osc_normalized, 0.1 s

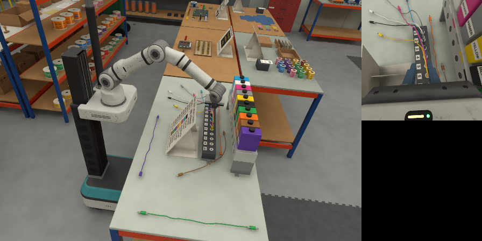R 706 -28 222, 0 56 -83, 100 -1 0, 27. Base. Camera 599 -1275 1066, -5 78 -62, 99 12 7

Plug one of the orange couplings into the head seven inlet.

[-0.017, 0.054, 0.029, -0.022, 0.021, -0.077, 0.51, 0.000, 0.000, 0.000]
